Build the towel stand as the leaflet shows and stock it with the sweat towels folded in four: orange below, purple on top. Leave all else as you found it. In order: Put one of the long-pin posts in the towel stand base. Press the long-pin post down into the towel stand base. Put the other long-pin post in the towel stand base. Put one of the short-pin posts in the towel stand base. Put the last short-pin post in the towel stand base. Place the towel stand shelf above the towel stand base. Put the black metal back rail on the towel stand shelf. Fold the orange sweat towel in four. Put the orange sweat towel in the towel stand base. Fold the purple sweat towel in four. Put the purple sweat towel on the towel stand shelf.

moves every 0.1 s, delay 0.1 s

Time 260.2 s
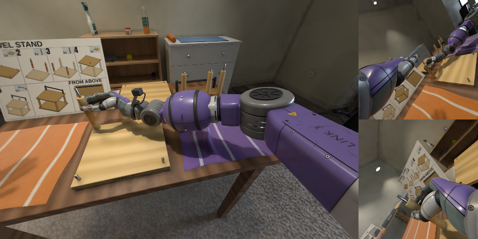C540 R423558339407500463463500593020t516527625i521562626m504563625r488562622e543543308 L387537290518593534456538419029t556396574i527357597m505347602r483355598e375540194 E488540

Rt500498500i500503500m500503500r500503500
Rt500493500i500509500m500508500r500509500
Rt500488499i500514499m500513500r500514500
Rt500491499
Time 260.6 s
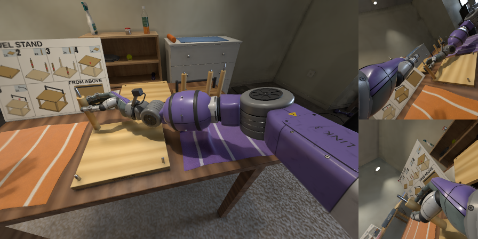C540 R423559339407500463463500593031t516523625i521569626m504569625r488569622e543543308 L387537290518593534456538419029t556396574i527357597m505347602r483355598e375540194 E488540

Ri500506500
hold
hold
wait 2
R510498504
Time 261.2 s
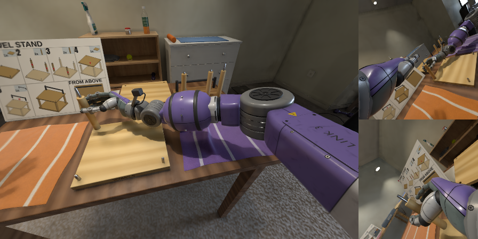C540 R423559339407500463463500593047t515516624i521578626m504578625r488578622e543543308 L387537290518593534456538419029t556396574i527357597m505347602r483355598e375540194 E488540

R521497508
R533495512500501500500
R540494512500502500500
R545495512500505500500
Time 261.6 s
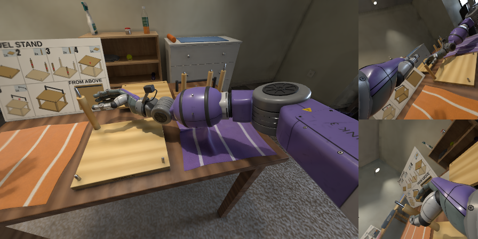C540 R433557343406500465465500594047t515516624i521578626m504578625r488578622e549541308 L387537290518593534456538419029t556396574i527357597m505347602r483355598e375540194 E488540

R546496510500508500500e544505493
R545497508500509500500
R545496508500509500500
R546495508500509500500
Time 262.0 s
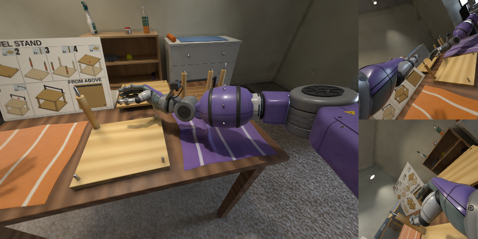C540 R452555347403500476476501597047t515516624i521578626m504578625r488578622e567540305 L387536290518593534456538419029t556396574i527357597m505347602r483355598e375540194 E488540

R546496508500509500500
R547497509500509500500
R547498509500509500500
R547499509500509500500e531494481
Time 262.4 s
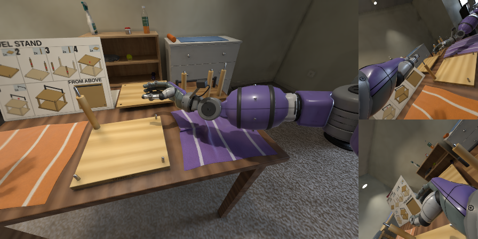C540 R475553352400500491491501600047t515516624i521578626m504578625r488578622e587536297 L387536290518593534456538419029t556396574i527357597m505347602r483355598e375540194 E488540

R545499510501509501500e528495481
R544499510501510500500
R545500510500511500500
R544499510500512500500
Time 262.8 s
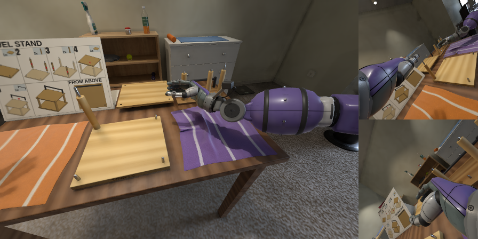C540 R492553356400500504504500600047t515516624i521578626m504578625r488578622e595535291 L387537290518593534456538419029t556396574i527357597m505347602r483355598e375540194 E488540

R544500511500514500500
R543500512500514500500
R543502513500514500500
R543502514500514500500
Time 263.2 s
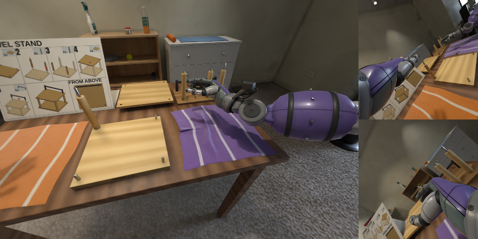C540 R511553362403500524524500597047t515516624i521578626m504578625r488578622e604533283 L387537290518593534456538419029t556396574i527357597m505347602r483355598e375540194 E488540

R543503516500514500500e511497487
R542503517500514500500e508497489 Le500496499
R542502517500514501500e507498490
R542503518500514500500
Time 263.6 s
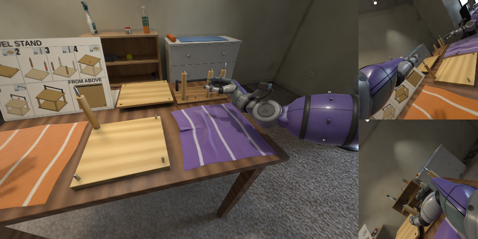C540 R529555369410500543543500590047t515516624i521578626m504578625r488578622e609533277 L387537290518593534456538419029t556396574i527357597m505347602r483355598e375540194 E488540

R542505519500514500500
R544505522501514499500
R545506523501514499500
R542506525502513499500
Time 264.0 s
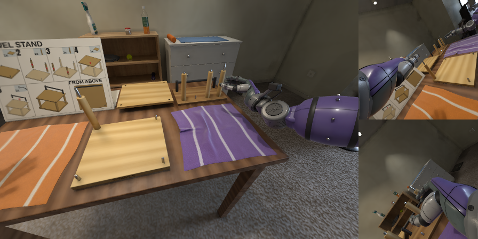C540 R548557378420500560560499580047t515516624i521578626m504578625r488578622e611533274 L387537290518593534456538419029t556396574i527357597m505347602r483355598e375539194 E488540

R535506527502513499500
R515504524501509499500
R499502521501506499500e486498519
R489500516
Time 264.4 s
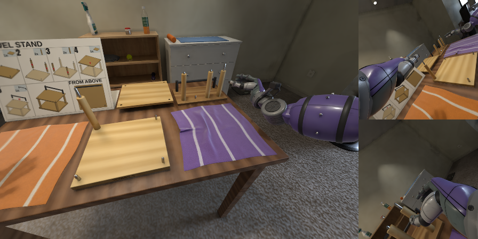C540 R559558390431499572572496569047t515516624i521578626m504578625r488578622e607534279 L387537290517593534456538419029t556396574i527357597m505347602r483355598e375539194 E488540

R487499512
R491499506
hold
hold
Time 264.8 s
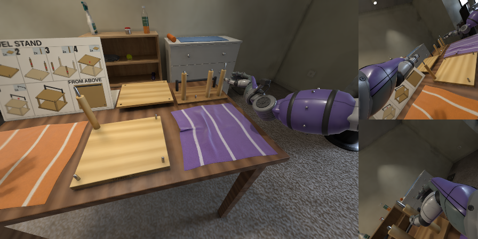C540 R555558393431499573573496569047t515516624i521578626m504578625r488578622e604533283 L387536290517593534456538419029t556396574i527357597m505347602r483355598e375539194 E488540

hold
R499500502
R497500504
R494500505
R493500506
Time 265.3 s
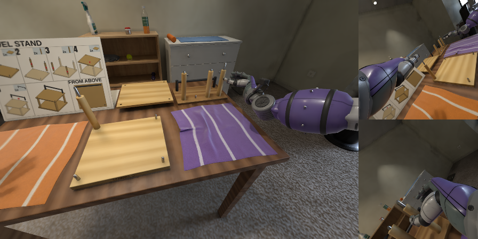C540 R555558394431500572572496569047t515516624i521578626m504578625r488578622e603533284 L387536290518593534456538419029t556396574i527357597m505347602r483355598e375539194 E488540

R492501507
R492501507
R493500507
R494500505
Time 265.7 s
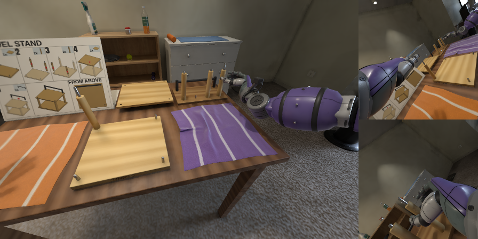C540 R552558396431499573573496569047t515516624i521578626m504578625r488578622e600534287 L387536290518593534456538419029t556396574i527357597m505347602r483355598e375539194 E488540

R496500504
R498500503
hold
R500500500
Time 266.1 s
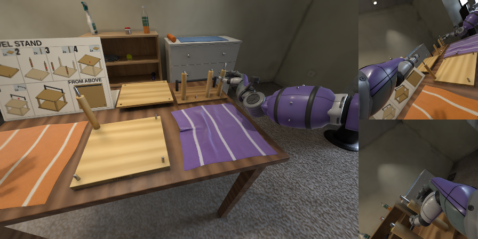C540 R550558398431500573572496569047t515516624i521578626m504578625r488578622e598534289 L387536290518593534456538419029t556396574i527357597m505347602r483355598e375539194 E488540

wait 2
Rt500503501i500497500m500497500r500497500
Rt500505501i500495500m500495500r500495500
Ri500495500r500495500
Rt499505500i500494500m500495500r500495500
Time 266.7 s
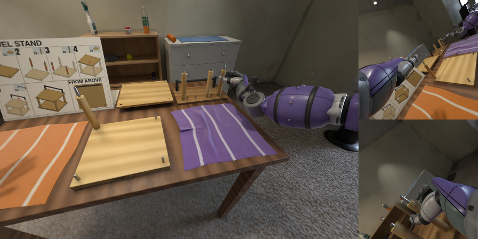C540 R550558398431500573573496569040t516519625i521574626m504574625r488575622e598534289 L387536290518593534456538419029t556396574i527357597m505347602r483355598e375539194 E488540

Rt499505500i500494500m500495500r500495500
Rt500505500i500494500m500495500r500495500
Rt500505500i500494500m500495500r500495500
Rt500506500i500494500m500495500r500495500
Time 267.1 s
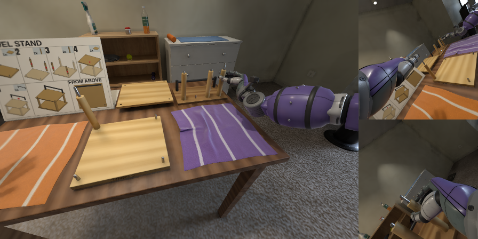C540 R550558398431500573573496569027t515525625i521566626m504568625r488568622e598534289 L387536290518593534456538419029t556396574i527357597m505347602r483355598e375539194 E488540

Rt500506500i500494500m500495500r500495500
Rt500506500i500494500m500495500r500495500
Rt500501499i500499499m500495500r500495500
Rm500495500r500495500
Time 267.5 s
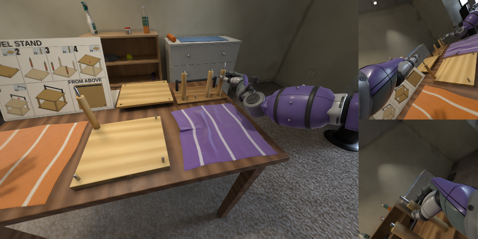C540 R550558398431500573573496569019t515528625i522562626m504563625r488562622e598534289 L387536290518593534456538419029t556396574i527357597m505347602r483355598e375539194 E488540

Rt500508498i499494498m500499499r500493500
Rt501517496i499490498m500499499r500495500
Rt502524493i499487497m501497498r500497499
R499500500t502525492i499487496m501495498r500495498
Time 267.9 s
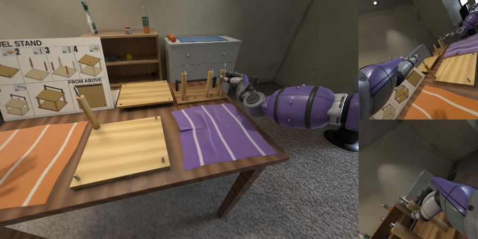C540 R550558398431500573573496569017t515529625i521561626m504561625r487559623e598534289 L387536290518593534456538419029t556396574i527357597m505347602r483355598e375539194 E488540

R499498500i499486495r501494498
R499496500r501494498
R500493499
R499492499
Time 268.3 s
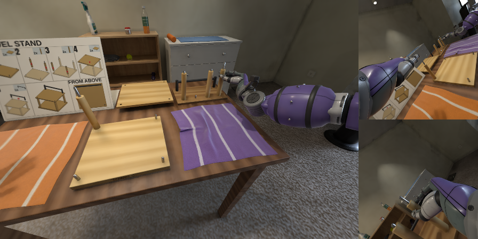C540 R549557398431500573573496569016t515530625i521561626m504561625r487559623e598534288 L387536290518593534456538419029t556396574i527357597m505347602r483355598e375539194 E488540

R499490499
R500489500
R500488500
R501489499
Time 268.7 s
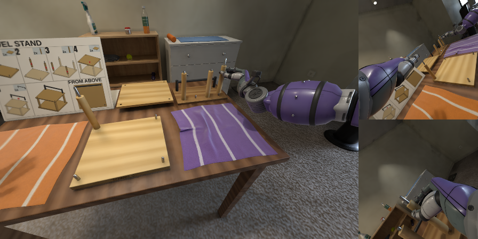C540 R549552398431500573573496569016t515529625i521561626m504561625r488558622e599531288 L387536290518593534456538419029t556396574i527357597m505347602r483355598e375539194 E488540

R506490493
R511490485
R512491478500498500500
R509492475500495500500
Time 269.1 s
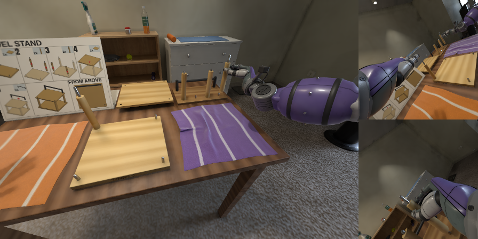C540 R552548394431500573573496569016t515529625i520561626m504561625r488558622e603530284 L387536290518593534456538419029t556396574i527357597m505347602r483355598e375539194 E488540

R501494475500491500500
R491496477500488500500
R480497478500487500500
R474498478500486500500t501523493m500497499
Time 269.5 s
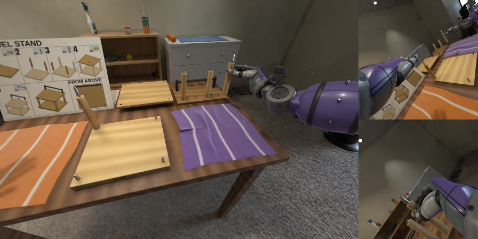C540 R551546383422500563563496578016t515529625i520561626m504560625r488558622e610530275 L387536290518593534456538419029t556396574i527357597m505347602r483355598e375539194 E488540

R469499478500486500500e502499497
R468500479500487500500
R466499481500486500500
R469500484500487500500
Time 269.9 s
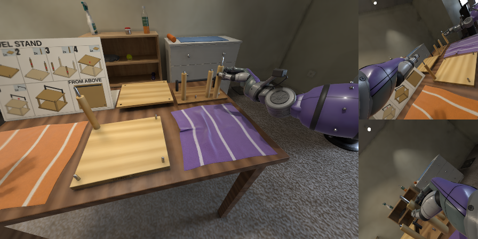C540 R537546374411500546546496589016t515529625i520561626m504561625r488558622e611530274 L387536290518593534456538419029t556396574i527357597m505347602r483355598e375539194 E488540

R468501485500488500500
R466500485500488500500
R465500485500488500500
R464500486500489500500
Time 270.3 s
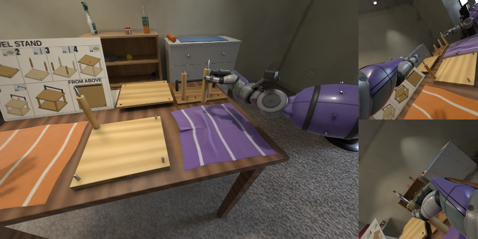C540 R523546367404500530530496595016t515530625i520561626m504561625r488558622e609532276 L387536290518593534456538419029t556396574i527357597m505347602r483355598e375539194 E488540

R463499487500489501500e489499514
R462499487500488500500
R462500489500489500500
R462501489500489500500
